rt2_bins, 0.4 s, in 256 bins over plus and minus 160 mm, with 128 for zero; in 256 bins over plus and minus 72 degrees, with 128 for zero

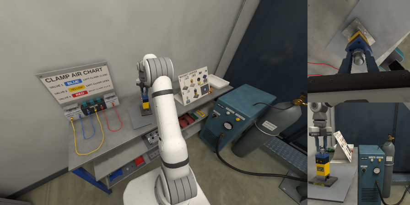R 678 -84 211, 0 0 -100, -70 -71 0, 30. Camera 1 118 727, 69 -29 -66, -39 -92 0

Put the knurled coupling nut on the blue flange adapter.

0 128 128 126 128 128 128 254
